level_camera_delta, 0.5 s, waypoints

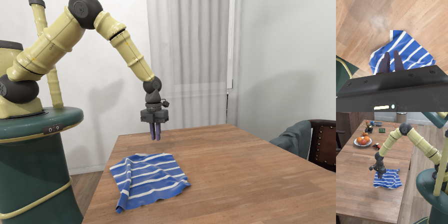R -65 238 616, -1 100 0, 92 1 -38, 13. Camera 339, -1 21 98, 100 5 0

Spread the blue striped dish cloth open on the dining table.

R527563536500486500488
